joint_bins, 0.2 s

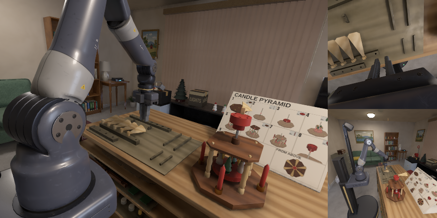R joints -14 31 96 0 55 14, 452 98 1024, -3 -1 -100, 1 -100 1, 16. Torso joints 589. Base. Camera -52 -377 1287, 77 57 -30, 61 -79 7

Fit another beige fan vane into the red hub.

108 139 125 129 121 149 38 128 128 128 128
